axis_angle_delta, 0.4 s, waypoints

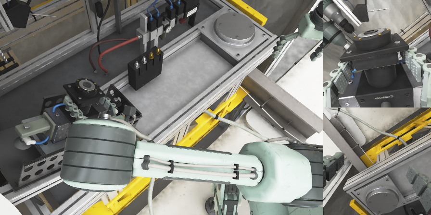R 543 20 236, 0 0 -100, 0 100 0, 116. L 326 673 241, 70 71 0, 62 -61 -50, 87. Camera -63 483 896, 50 -4 -87, 4 -100 7

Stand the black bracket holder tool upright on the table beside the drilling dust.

right position: 0.0 0.0 0.0
left position: 0.9 0.6 0.3; gripper: 7.4
